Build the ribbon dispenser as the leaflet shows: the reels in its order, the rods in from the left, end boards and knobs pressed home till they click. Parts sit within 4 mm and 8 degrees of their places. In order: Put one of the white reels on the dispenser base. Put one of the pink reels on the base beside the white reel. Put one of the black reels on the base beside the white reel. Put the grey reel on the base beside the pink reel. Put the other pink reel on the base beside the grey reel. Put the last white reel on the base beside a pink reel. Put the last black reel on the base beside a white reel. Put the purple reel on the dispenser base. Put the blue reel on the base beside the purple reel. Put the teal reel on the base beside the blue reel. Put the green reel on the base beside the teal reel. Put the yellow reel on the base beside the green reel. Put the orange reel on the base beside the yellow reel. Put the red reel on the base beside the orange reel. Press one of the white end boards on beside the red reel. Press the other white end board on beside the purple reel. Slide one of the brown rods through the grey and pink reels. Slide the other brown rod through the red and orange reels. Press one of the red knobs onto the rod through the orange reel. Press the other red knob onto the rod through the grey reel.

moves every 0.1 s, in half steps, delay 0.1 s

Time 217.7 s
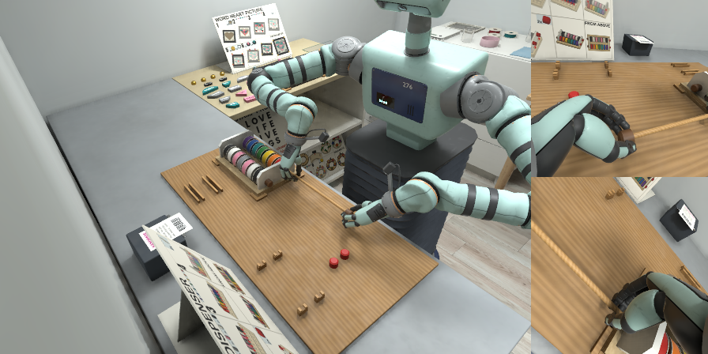C538 R515665457528593522424536446005t513530605i520548605m506548605e490618531 L547663413467565569576475560015t513476604i520449605m506447605e651628376

hold
hold
R503498500 L502498501
R507498495 L505498497
R509496492 L508496493
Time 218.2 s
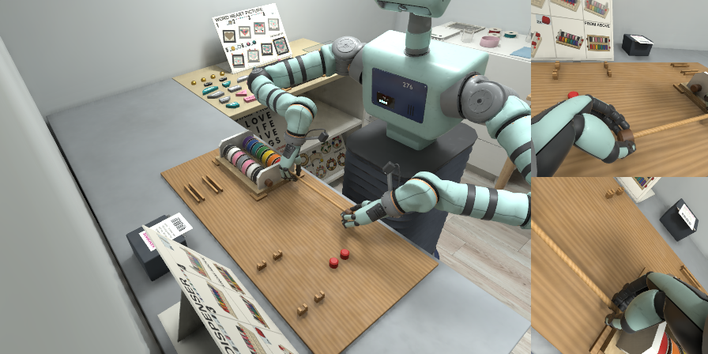C538 R515666457528593522424536446005t513530605i520548605m506548605e490618531 L547663413467565569576475560015t513475604i520448605m505447605e651628376

R509496492 L507496491
R507496495
hold
hold
hold
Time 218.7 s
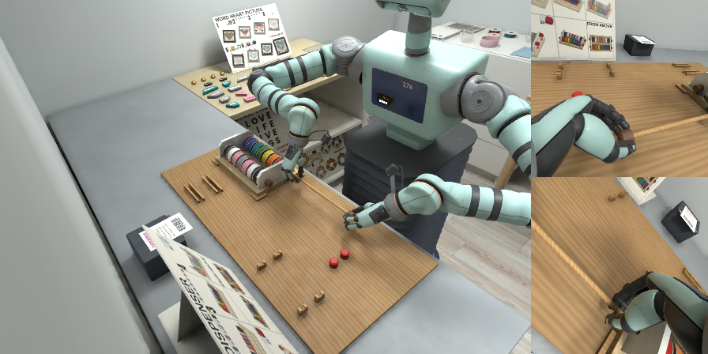C538 R517665455528593522424536446005t513530605i520548605m506548605e491618529 L548663412467565569576475560015t513475604i520448605m505447605e652627376

hold
R498498506 L499498507
R496500512 L497500510
R496500512 L496498512
R494498511 L494496511
R495496509 L495496509
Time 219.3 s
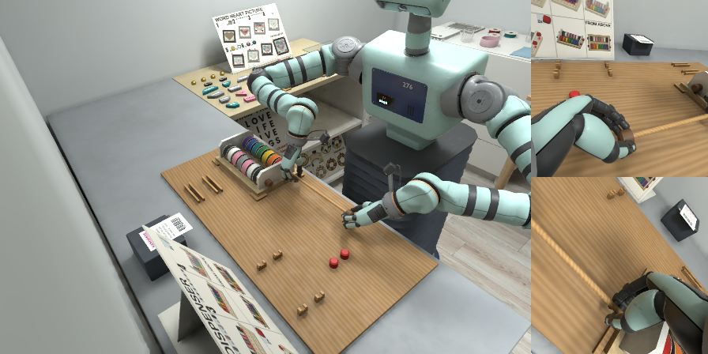C538 R515666457528593522424536446005t513530605i520548605m506548605e490618531 L547663413467565569576475560015t513475604i520448605m505447605e651628376

R498496506 L498498506
L499498504
R500498503
hold
hold
Rt500498500i500502500m500502500 L497498507
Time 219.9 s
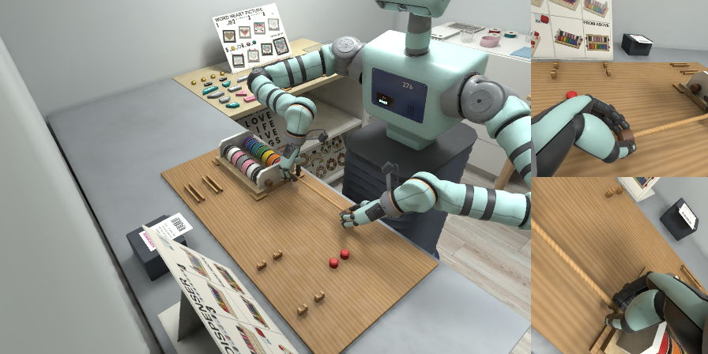C538 R515666458528593522424536446005t513530605i520548605m506548605e490618532 L546663414467565569576475560015t513475604i520448605m505447605e650629376

R502494501 L490498512
R498484499t500492500i500507500m500508500 L485498519
R493472497t500490500i500510500m500510500 L480498528
R486450492i500510500m500510500 L474498538
R483430492t500500499i500501500m500501500 L468498549
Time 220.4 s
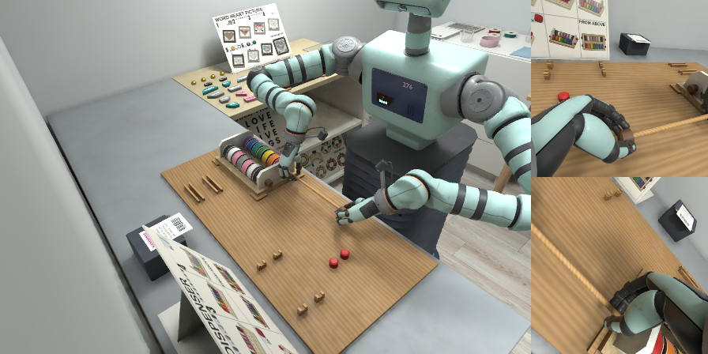C538 R514662457528593522424536446021t513523605i520556605m506556605e490614531 L542663419467565569576475560015t513475604i520448605m505447605e644634377

R482420506499500502500t500497500i500502500m500502500e495454503 L460496560
R479420527498500503500t500498500 L455496566
R470436550496500505500t500491500i500507500m500507500 L452496569
R462454564494500508500t500498500i500501500m500501500 L452498569t500486496
R456472575491498511500t500494500i500505500m500505500 L456498565
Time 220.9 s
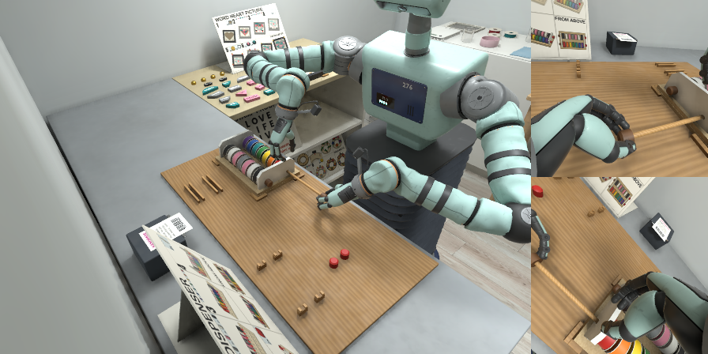C538 R505642465524595519423531445033t513516605i520562605m506562605e488602542 L529664437467565569576475560015t513475604i520448605m505447605e624644382

R453484578492498514500t500499500i500501500m500501500e510504600 L463498555t500489497i500504499m500507497
R455494579489500517500t500493500i500507500m500507500e520508600 L472498542t500496499i500501500m500502499
R456504577488502518500t500499500i500501500m500501500e528508609 L479498529t501500500i500499500m500499500
R456512577488500518500t500494500i500506500m500506500 L489498517t500501500i500498500m500499500
R457520573490500515500t500490500i500510500m500510500 Lt500502500i500498500m500498500
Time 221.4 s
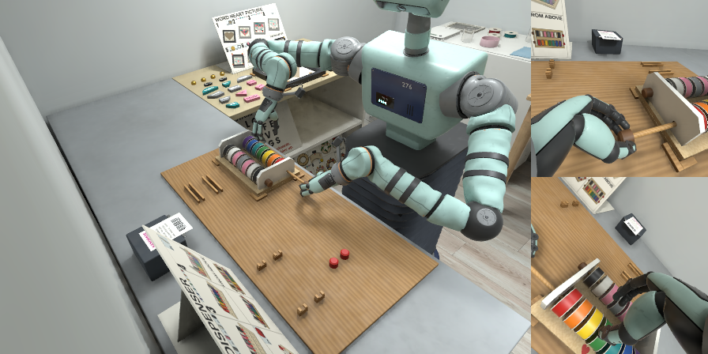C538 R492642486509599507420512442041t512512605i520566605m506566605e495603572 L521664448467565569576475560018t513477604i520447605m505445605e613648388

R461530568493500512500t500488500i500512500m500512500 Lt500502500i500497500m500498500
R464536561494500511500 L505496497
R475540544495500506500 L513496487t500507500i500492500m500493500
R486538527496500505500 L520498475498502499500t500507500i500492500m500493500
R496522512 L522498469
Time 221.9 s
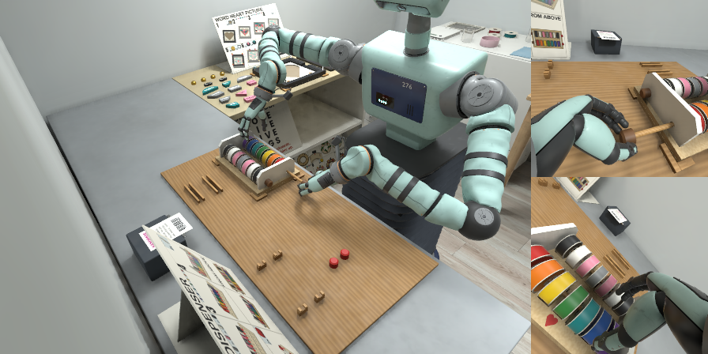C538 R483652499501600502419502441065t512501605i520578606m506578605e506598589 L523664446467565568576475560027t513481604i520442605m505441605e616647386

R500504503 L522498469500502500500i500496500m500497500
L515498481500502500500
hold
hold
hold
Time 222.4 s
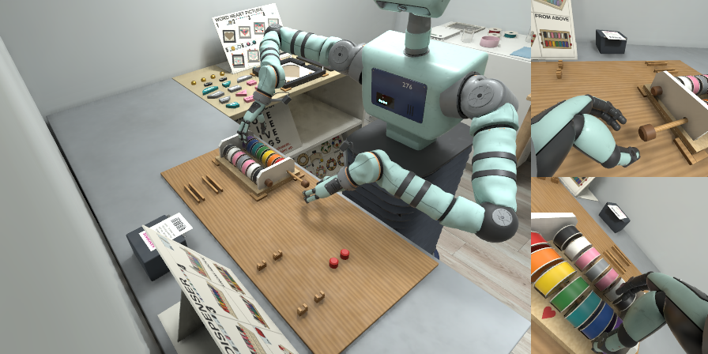C538 R483654500500600502419501441065t512500605i520578606m506578605e506598589 L526664441468565569577475559036t513485604i520436605m505436605e620645384

hold
hold
R504496498 L504498498
hold
hold
hold
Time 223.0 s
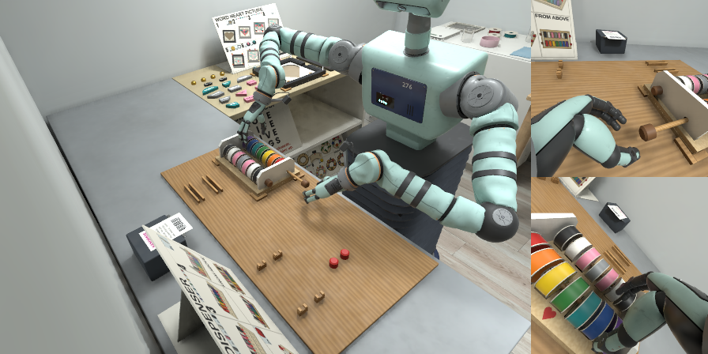C538 R483654500501600502419501441065t512500605i520578606m506578605e506599589 L526664441468566569577475559036t513485604i520436605m505436605e620645384

L511496506t500499500i500501500m500501500
R503500500 L520498513t500495500m500502500
R503520500 L523498516t500497500
R500540500t500501500i500499500m500499500 L519498518m500501500
R500542500t500503500m500498500 L507498521t500495499i500503500m500503500
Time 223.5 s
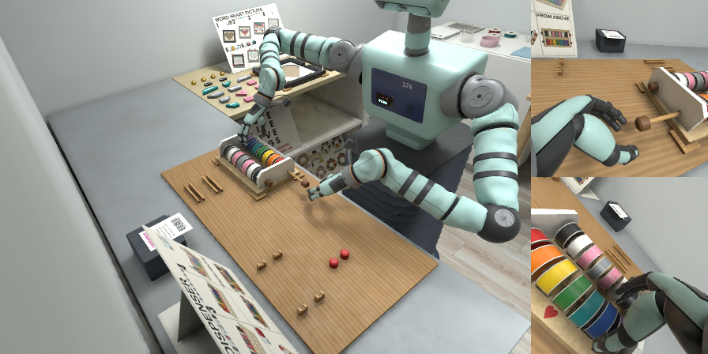C538 R483659500501600502419502441065t512500605i520578606m506578605e505602589 L530664444468566568577475559032t513482604i520437605m505438605e622647385

R503532500t500501500 L492498522t499500500i500499500m501500500
R503518500t500504500i500496500m500495500 L485498522t500496499i500501500m500502499
R502508501t500506500i500493500m500493500 L483498525t500502500i500501500m500500501
Rt500511500i500489500m500490500 L482496529
R503498500i500496500m500495500 L481496531m500500501
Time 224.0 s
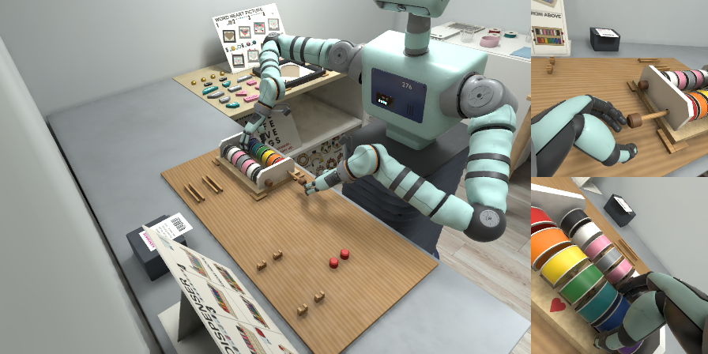C538 R482664500501600502419501441052t512506605i520571606m506571606e505606588 L526664452469566569577475559029t513481604i520439605m505439606e615649388

R503498500t500499500i500501500m499500500 L484496526
Rt501504500i499499500m500498499 L488498518
R503494500t501508500i499496500m500496499 L493496512
R503492500t501511500i499495500m500495499 L497496507
R503492500 L498498506
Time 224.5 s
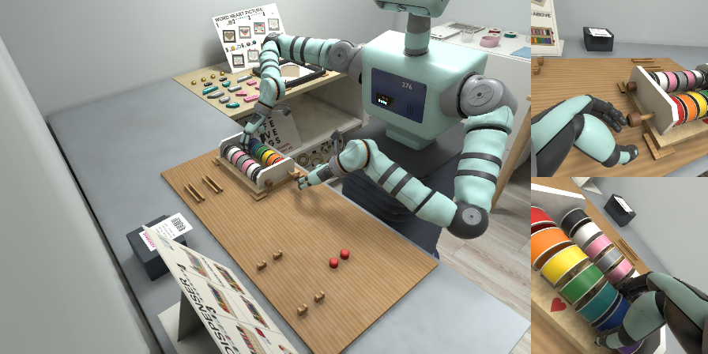C538 R482664500501600502419501441051t513507605i520571606m506571605e505606588 L523664455468566569577475559030t513482604i520439605m505439606e609650392

Rt500511499i500495499m500494499 L499498504
Rt500510499
hold
L503496500
hold
L502496501
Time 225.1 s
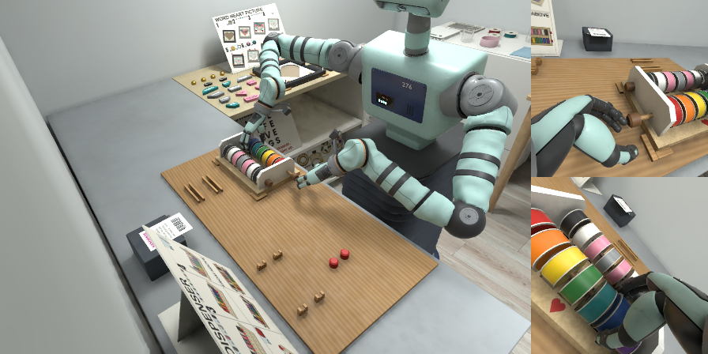C538 R482664500501600502419501441051t512507605i520571605m506570605e505605588 L522664456468566569577475559030t513482604i520439605m505439606e609651392

L499498504
R501496498 L497498507
L497496507
L499496507
hold
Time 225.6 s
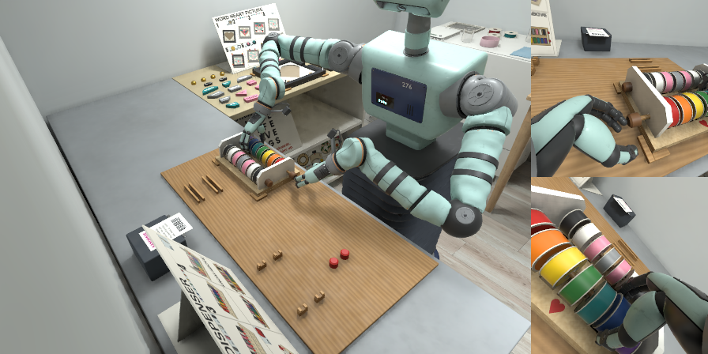C538 R482663500501600502419501441051t512507605i520571605m506570605e505606588 L521664458469566569577475559030t513482604i520439605m505439606e607651393

hold
hold
hold
hold
hold
L498496506
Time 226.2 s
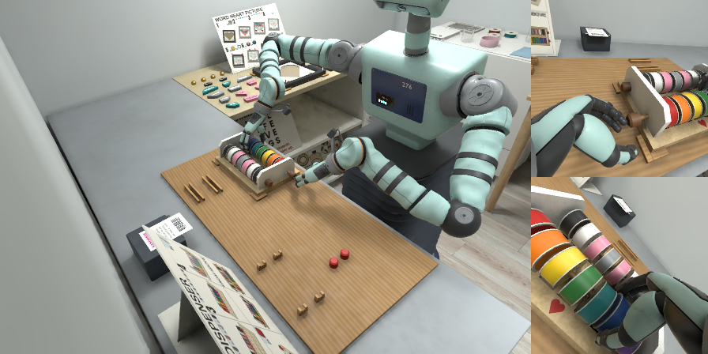C538 R482663500501600502419501441051t512507605i520571605m506570605e505606588 L521664458468566569577475559030t513482604i520439605m505439606e607651393

L494496511
R502500501 L493496512
R502502501t501508500i500496501m500496500 L493498512
R504500501t500503500i500499500m500499500 L495498509
Rt500499500i500501500m500501500 L498496506
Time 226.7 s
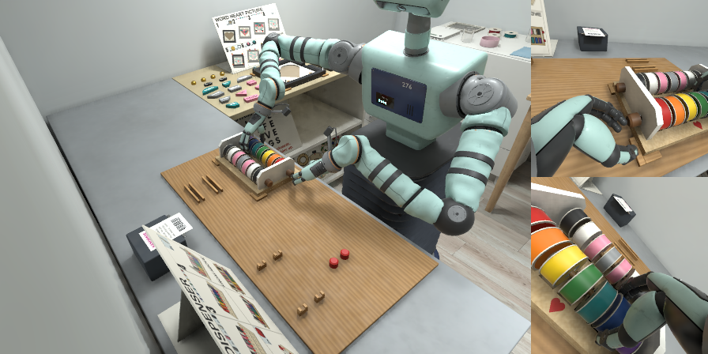C538 R482664500501600502419501441052t512506605i520571605m506571605e505606588 L518664461468566569577475559030t513482604i520439605m505439606e604652396

R503496500t500499500m500501500 L499496504
Rt500498500i500502500m500502500
Rt500498500i500503500m500502500 L502498501
Rt500494500i500506500m500505500
Rt500496500
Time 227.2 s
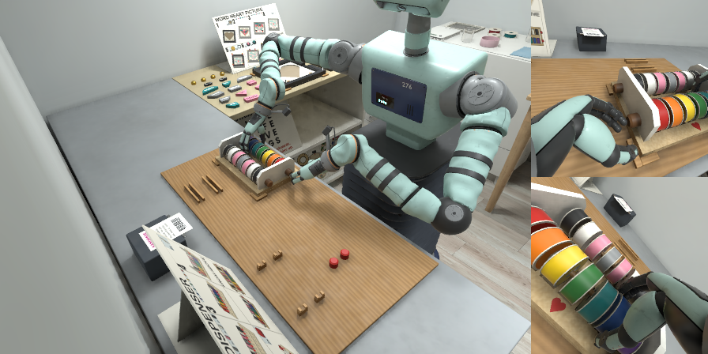C538 R482664500501600502419501441061t512502605i520576605m506575605e505606588 L518664462468566569577475559030t513482604i520439605m505439606e603652396

Ri500503500 Li500500501
R503494500t500499500i500502500m500503500 L504496498
R503486500i500501500 L512494489
R503476500 L523490475
R503456500 L542482464
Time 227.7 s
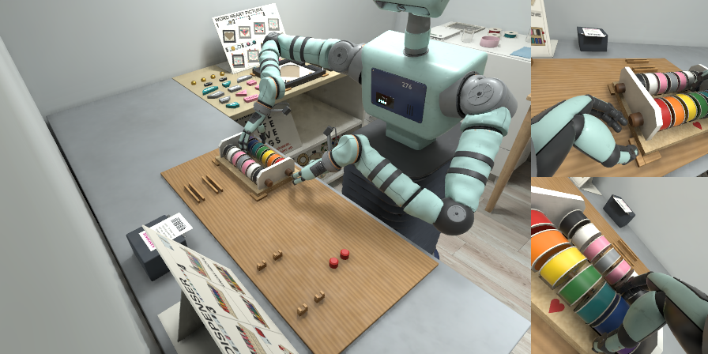C538 R482661500501600502419501441066t512500605i520579605m506579605e505604588 L521663458468566569577475559030t513482604i520439606m505439606e606651394

R504438495 L557474458
R517438470 L567474458
R529448441502498501500i500499500m499499500 L570480461
R536462416502494501500 L560486466e562472465
R542476403502490501500t500502500i500497500m500497500 L548488475e550474473
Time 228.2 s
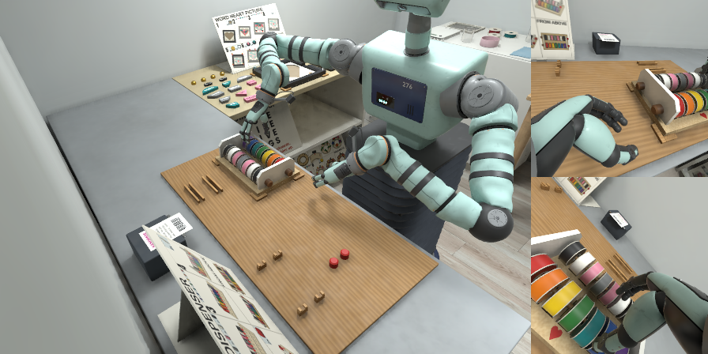C538 R487648488500600502420501440065t512500605i520578605m505578605e498606578 L536658448468566568577476559030t513482604i520439606m505439606e622646384

R546484398502486504500t500503500m500498500 L528492487
R548488398501484506500t501508501i500496501m500496500 L511496496
R549492401502480507500t500504500i500497500m500496500
R549494401502478507500t500502500m500498500
R547498399502474507500t500505500i500496500m500497500
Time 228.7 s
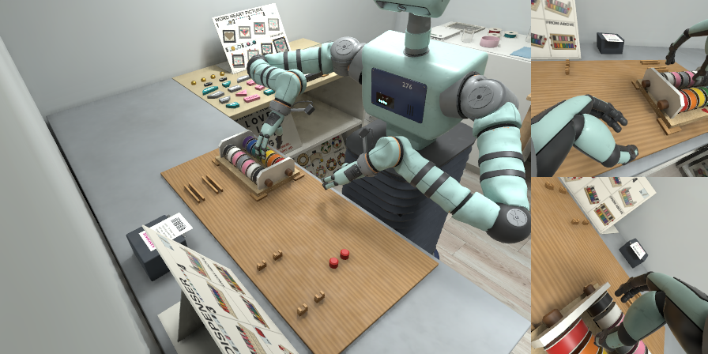C538 R499646460495600505431500427055t513506605i520573605m505574605e489614545 L540658446468566569577475559030t513482604i520439606m505439606e626644382

R547500399502470507500t500502500i500497500m500496500
R547502399504468508500t500503500i500495500m500495500
R546504401502466510500t500503500i500495500m500495500
R546506401502464510500i500495500m500495500
R546508401502466510500t500503500i500496500m500496500
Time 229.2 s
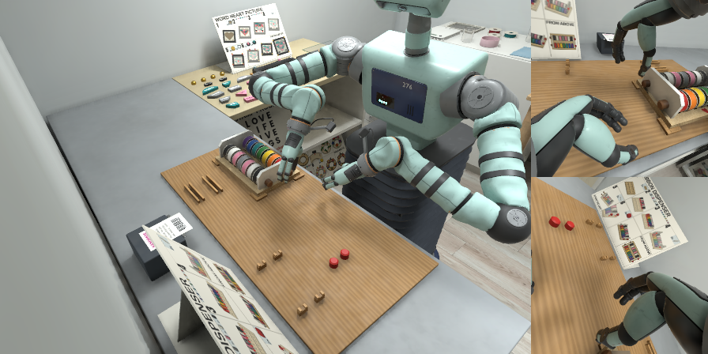C538 R512648432485599507456500410045t513510605i520567605m505568605e494618517 L540658446468566569577475559030t513482604i520439606m505439606e626644382

R545508403501468508500t500503500m500497500
R545510403502470507500t500503500
R543512401501474506500i500498500m500498500
R542512403501478506500i500499500m500499500
R542516403499480504500
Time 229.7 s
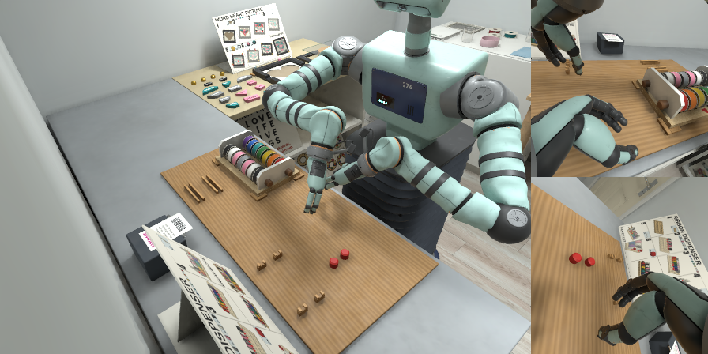C538 R524651405477597506481502402038t513513605i520564605m505564605e507618493 L540658446468565569577475559030t513482604i520439606m505439606e626644382

R542518406499484504500i500501500m500501500
R539520413498488503500
R532524425496490502500
R523528446496494502500
R515528466
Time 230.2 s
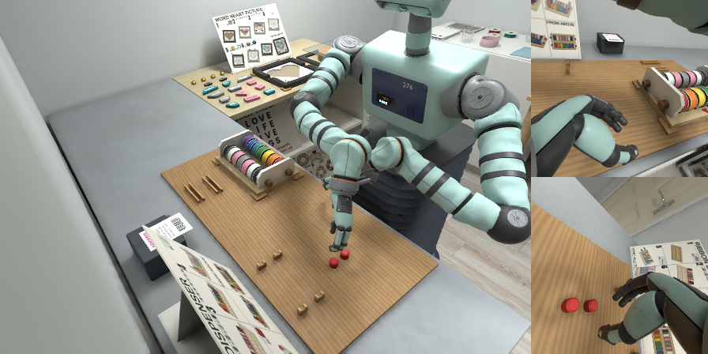C538 R534658383473596505492503400039t513513605i520565605m505565605e526617476 L540658446468565569577475559030t513482604i520439606m505439606e626644382

R505518484497498500500e523498488
hold
hold
hold
hold
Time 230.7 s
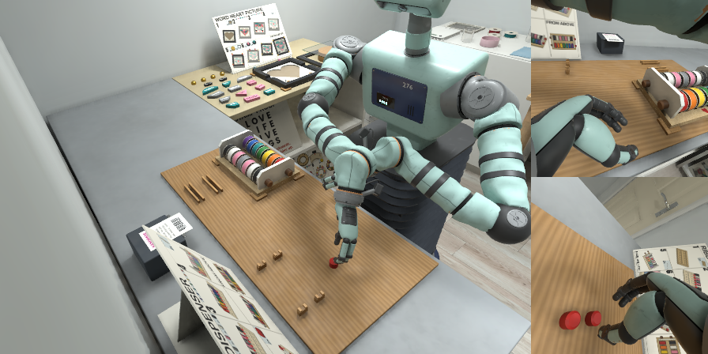C538 R534661380473596504493502400039t513513605i520565605m505565605e529617475 L540658446468565569577475559030t513482604i520439606m505439606e626644382

hold
R499498504
R498498506
L499496504
hold
R500496503
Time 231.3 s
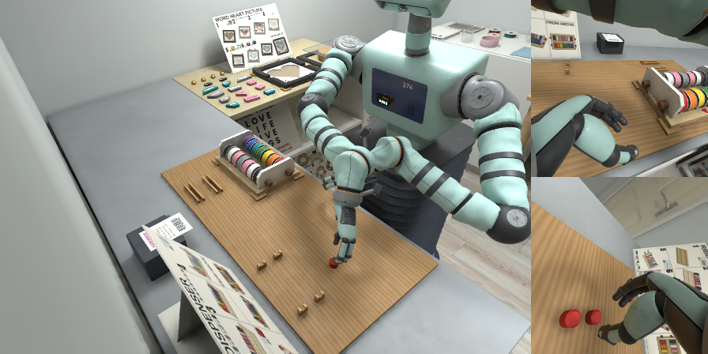C538 R534661380473596504492502400039t513513605i520565605m505565605e529617475 L540658446468565569577475559030t513482604i520439606m505439606e626644382

hold
R500506503t500501500i500499500m500499500
R499526504e501502498 L500498503
R496536505t500503500e500498500
R495530503t500509498i500496499m500496499e503496500
R496522505t500505500i500496500m500496500e504496498
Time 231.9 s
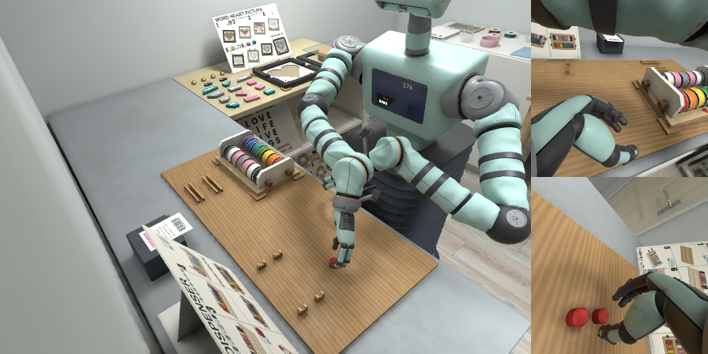C538 R533668380473596504492502400034t513516605i520563605m505564605e529617475 L540658446468565569577475559030t513482604i520439606m505439606e625644382

R499516504t500505499i500497500m500497500e504498498
R499508504t500499500e504500498
Rt500502500i500499500m500499500
Rt500508499i499496500m500496499
R502496504t500502500i500499500m500499500
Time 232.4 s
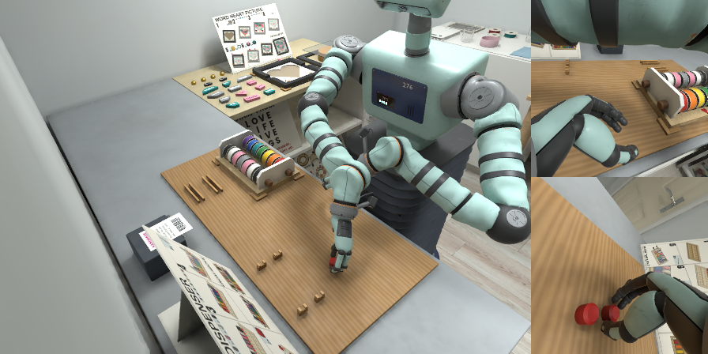C538 R533671380473596504492502400027t513520604i520560605m505560605e529617475 L540658446468565569577475559030t513482604i520439606m505439606e626644382

Rt500506499i500496499m500496499
Rt500501501i500496500m500497501
Ri500496500m500496500
Rt500497501i500499501m500496501
Ri500502500m500495500
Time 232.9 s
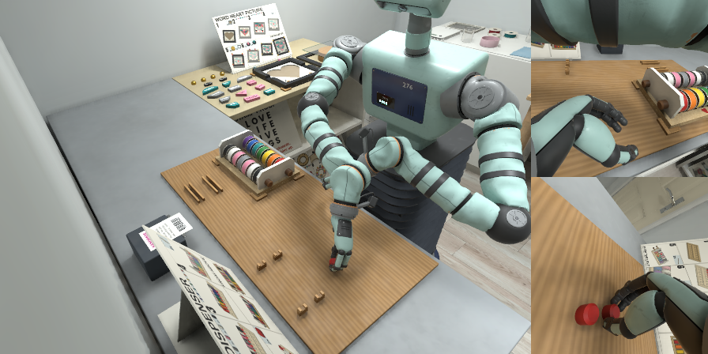C538 R533671380473596504492502400019t513523605i520556605m505555605e529616475 L540658446468565569577475559030t513482604i520439606m505439606e626644382

Rt500505499i500498500m500499500
Rt501512497i500495499m500497498
Rm500498498
Rt500508498
Rt500509497i499495498m500495498
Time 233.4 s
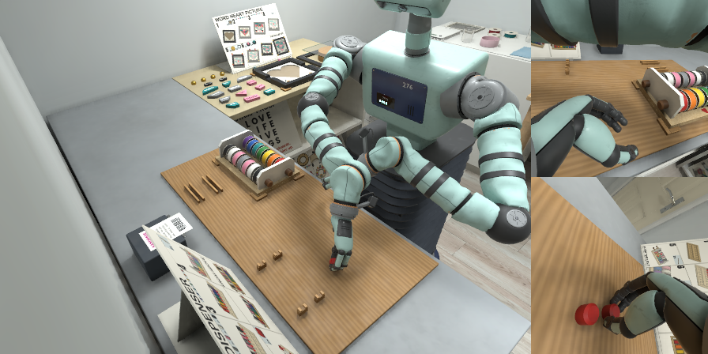C538 R533671380473596504492502400016t513526604i520555605m505554605e529617475 L540658446468565569577475559030t513482604i520439606m505439606e626644382

Rt500510497
Rt501511497i499494498m500494498
hold
hold
hold
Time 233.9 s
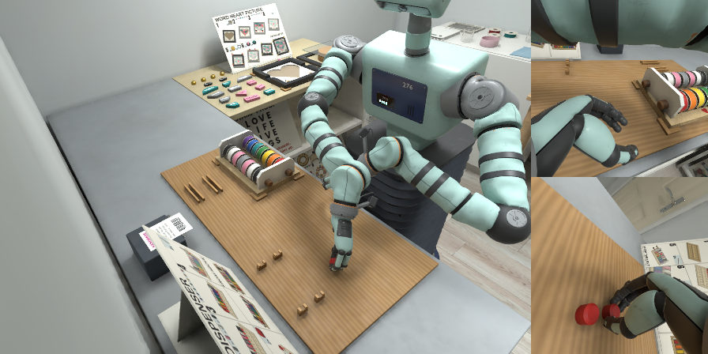C538 R533671380473596504492502400015t513526604i520554605m505554605e529617475 L540658446468565569577475559030t513482604i520439606m505439606e626644382

R500482503t501512497m500494498
R500468503
R502462504t501513496i499494498
R502464504m499493498
R500476503i499493498m499493497
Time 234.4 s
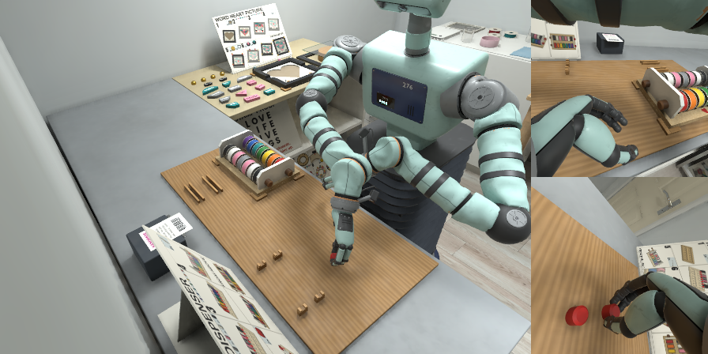C538 R533664380473596503492501400015t513526604i520554605m505554605e528613475 L540658446468565569577475559030t513482604i520439606m505439606e626644382

hold
Rt502514495
hold
Ri498492498
B494493500
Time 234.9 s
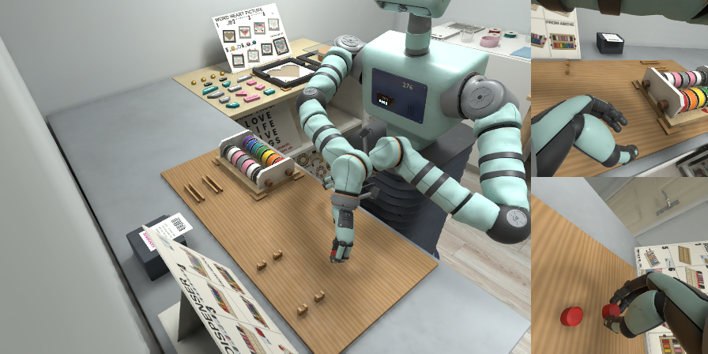C538 R533663380473596504492502400014t513527604i521555605m505553604e528613475 L540658446468565569577475559030t513482604i520439606m505439606e626644382

Rt501514495i498491497 B484483499
B478476498
B479477498
B486486499
hold
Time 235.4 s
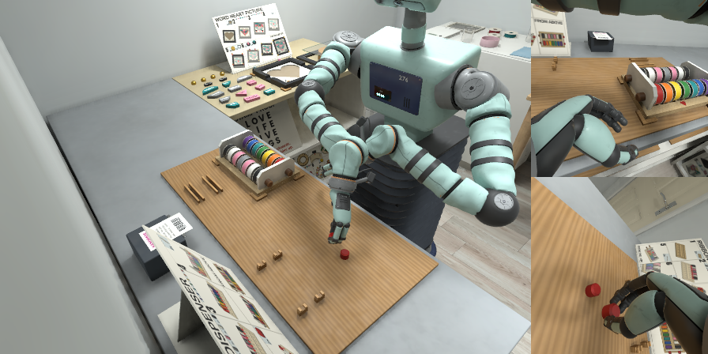C538 R534662397473596503492500400014t513527604i520554605m505553604e529613488 L541657463469566568577476559030t513482604i520439606m505439606e626644396

hold
hold
hold
R502488514
hold
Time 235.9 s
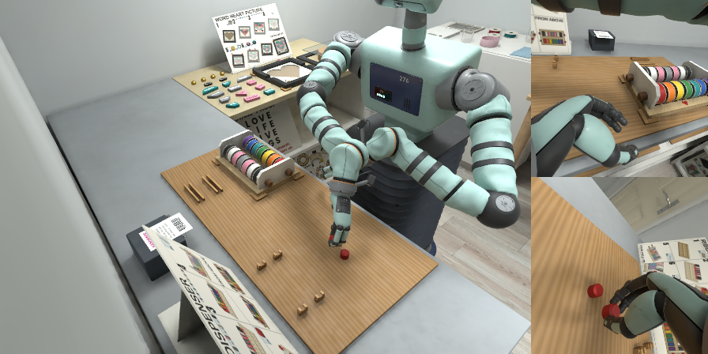C538 R534663394473596503492501400014t513527604i520554605m505553604e529613488 L541658460469565569577475559030t513482604i520439606m505439606e626644395

hold
hold
hold
R499490504
R496460515
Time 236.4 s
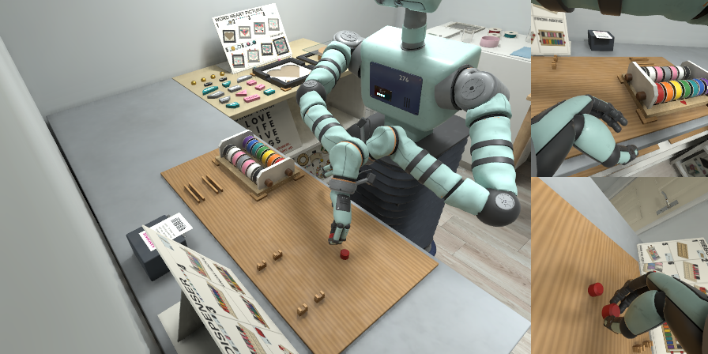C538 R534663394473596504492502400014t513527604i520554605m505553604e529613489 L541658460469565569577475559030t513482604i520439606m505439606e627644395

R490430525500502497500
R478420544496506492500
R467422561494508485500
R456432575495512478500
R451444584494516472500
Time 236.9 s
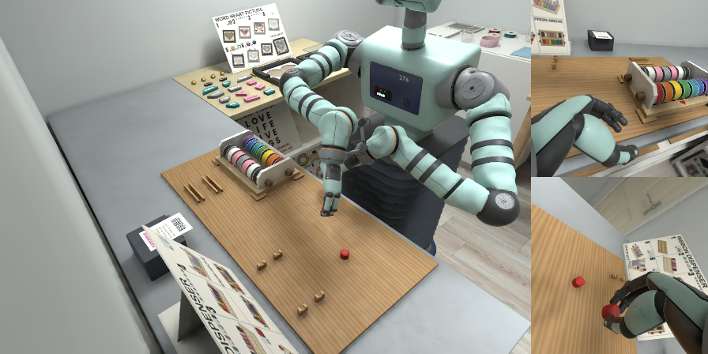C538 R526643408486599500484498401014t513527604i520554605m505553604e512606500 L541658460469565569577475559030t513482604i520439606m505439606e627644395

R449454590492520468500e426492590
R448464591490520467500e433496597
R447470593492520465500e442506602
R448476594493520467500
R447480596492520465500
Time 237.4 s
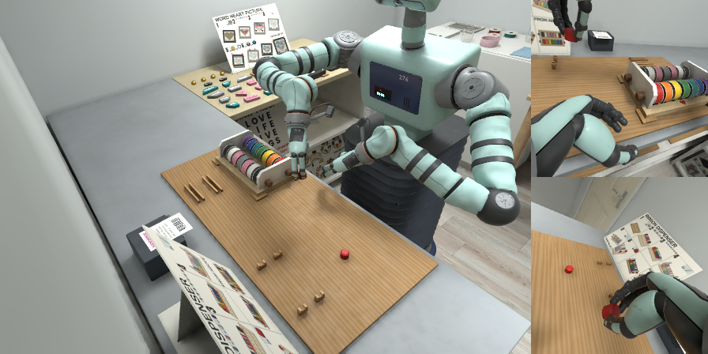C538 R514635430512599492467496406014t513527604i520554605m505553604e495606527 L541658460469565569577475559030t513482604i520439606m505439606e627644395

R446484597490520467500m500495498
R446490597490520467500
R446494597492518465500
R447496599492518465500
R447498599490520467500
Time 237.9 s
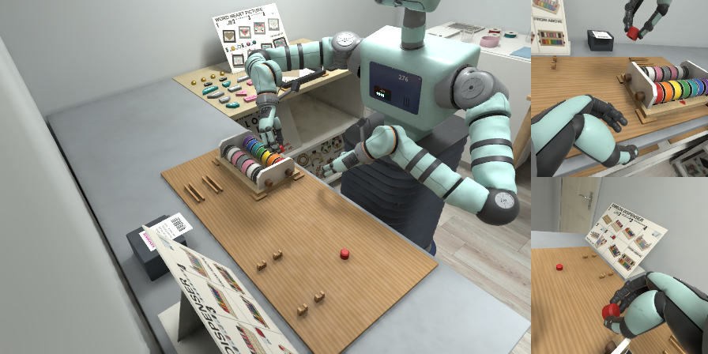C538 R499632458541588476448501414014t513527604i520554605m505553604e490609560 L541658460469565569577475559030t513482604i520439606m505439606e627644396

R447502596490520467500
R447506596490520467500
R447508596490520467500
R449510597490520467500
R451514597490518467500
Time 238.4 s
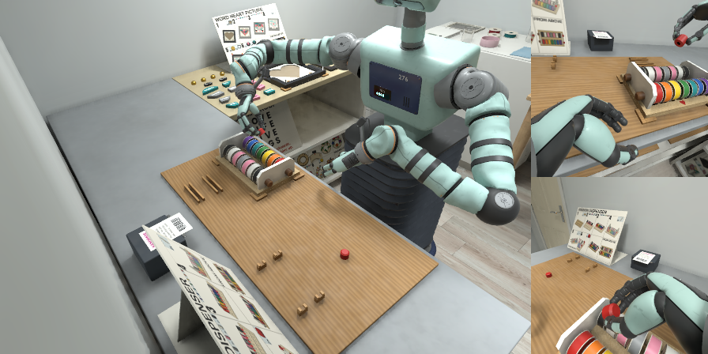C538 R485634484559569459435511425014t513527604i520554605m505553604e498610588 L541658460469565569577475559030t513482604i520439606m505439606e627644395

R453518595490518467500
R451524594490520467500
R453528595490520467500 L498498499
R455534592490520467500t502515495i498490497m501495499e533538539 L483504489
R458544589489520468500e532568528 L463508479
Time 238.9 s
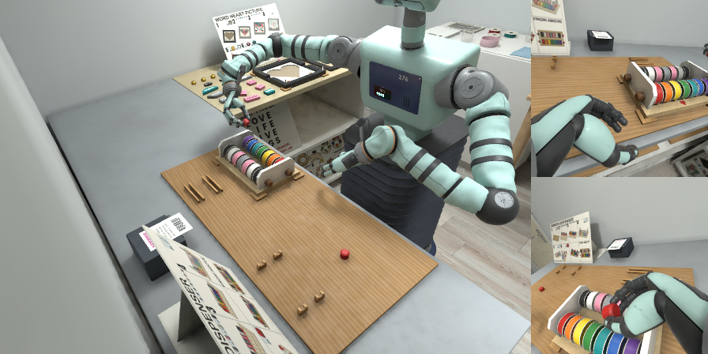C538 R473640506567548443428524435014t513527604i520554605m505553604e508612604 L539658459469565569577475559030t513482604i520439606m505439606e626644396

R463558583489520468500e534580522 L449512477
R470568573491518470500e534590509 L443514485
R484576549494514475500e532594495 L442516500
R501578521495512481500e530586485 L442512512
R513564500496508489500e522570482 L454508522
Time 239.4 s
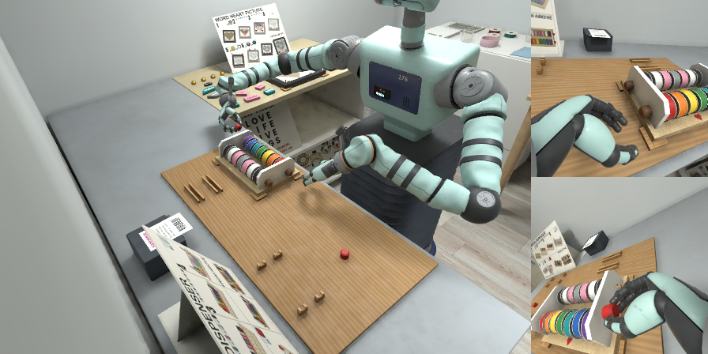C538 R467660521567525430427538444014t513527604i520554605m506553605e518635606 L522663458469566569577475558030t513482604i520439606m505439606e615646399

R516544490e512546484 L470504525499498502500
R510522490 L486500514
L498498506
hold
R503496500501500498500
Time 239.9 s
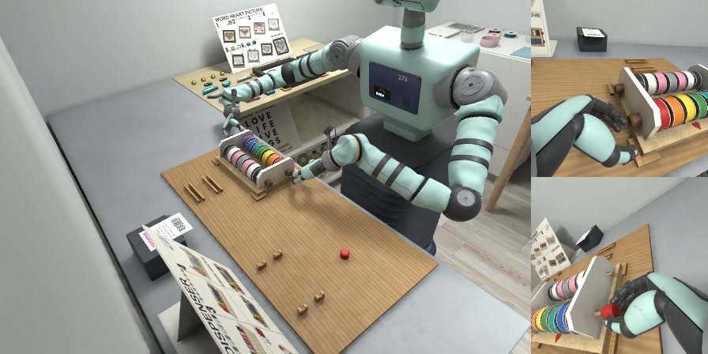C538 R468665519566524429426538444014t513527604i520554605m506553605e520641604 L519664461468566568577475559030t513482604i520439606m505439606e610647402

hold
hold
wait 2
R504496498
L504496498
R506496499
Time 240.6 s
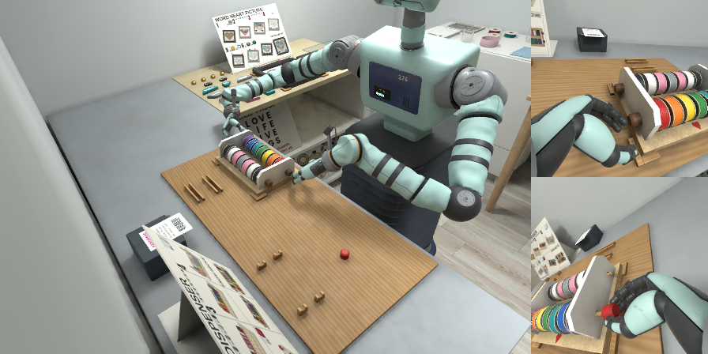C538 R468665519567524429427539444014t513527604i520554605m506553605e520641604 L519664461468566568577476559030t513482604i520439606m505439606e611647402

hold
R503496500
hold
R504496498496504499500t503515495 L502498501
R508498496488514493500
R509498495486514492500 L500498503
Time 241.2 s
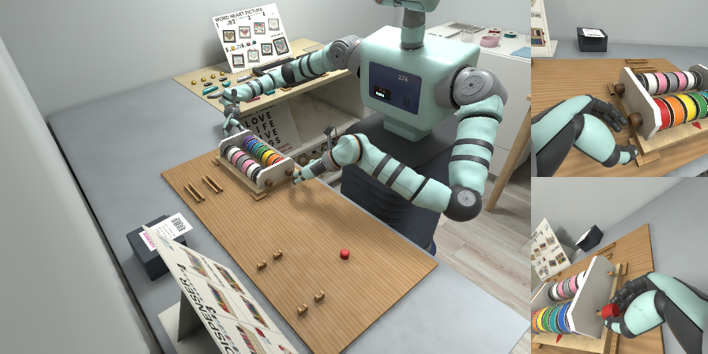C538 R469665518564520425425539446014t513527604i520554605m506553605e522643605 L519664461468566568577476559030t513482604i520439606m505439606e610647402

R509496495494508495500 L500498503
R508496493 L500498503
R506496492
R505496494
R507496495
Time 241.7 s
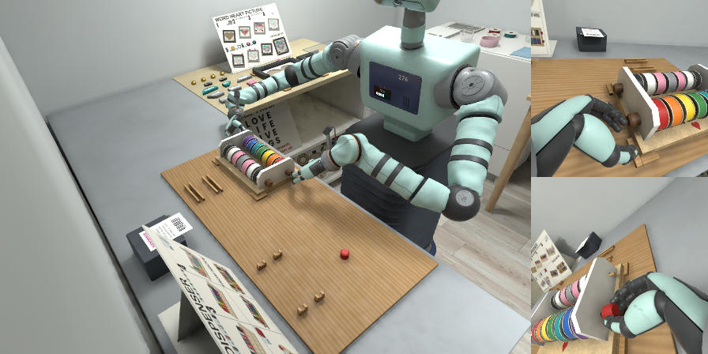C538 R470664517561516423424539448014t514527604i520554605m506553605e523644605 L518664462468566568577476559030t513482604i520439606m505439606e610648403

hold
Li500500499
R503498500
hold
hold
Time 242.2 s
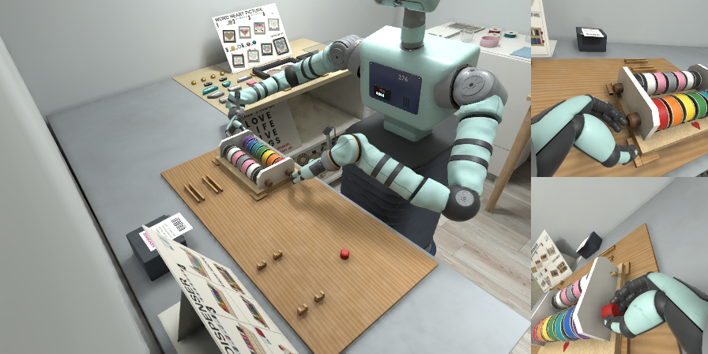C538 R471665516561516423424539448014t514527604i520554605m506553605e523644605 L518664462468566568577476559030t513482604i520440605m505439606e610648403

R505496497
R508496493
R508496493
R507496495
Li500500501
